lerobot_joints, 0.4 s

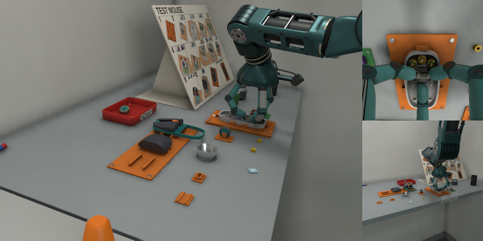R joints 58 13 77 -39 -98 -80, 216 -341 19, 1 0 -100, 94 34 1, 24, tips 0 -21 136, 17 10 136, -17 10 137. Torso joints 813. Base. Camera 633 317 307, -31 -87 -38, -95 30 8
{"j1.pos": 57.6, "j2.pos": 13.4, "j3.pos": 77.1, "j4.pos": -39.0, "j5.pos": -98.2, "j6.pos": -80.5, "grip.pos": 16, "thumb_x.pos": 0.0, "thumb_y.pos": -20.5, "thumb_z.pos": 136.3, "index_x.pos": 17.5, "index_y.pos": 10.1, "index_z.pos": 136.4, "middle_x.pos": -17.4, "middle_y.pos": 10.1, "middle_z.pos": 136.9, "t1.pos": 812.8, "forward.pos": 0.0, "left.pos": 0.0, "turn_left.pos": 0.0}

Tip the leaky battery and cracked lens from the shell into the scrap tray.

{"j1.pos": 57.6, "j2.pos": 13.5, "j3.pos": 76.2, "j4.pos": -38.9, "j5.pos": -97.6, "j6.pos": -80.0, "grip.pos": 16, "thumb_x.pos": 0.0, "thumb_y.pos": -20.2, "thumb_z.pos": 136.9, "index_x.pos": 17.5, "index_y.pos": 10.3, "index_z.pos": 136.3, "middle_x.pos": -17.5, "middle_y.pos": 10.2, "middle_z.pos": 136.8, "t1.pos": 812.8, "forward.pos": 0.0, "left.pos": 0.0, "turn_left.pos": 0.0}
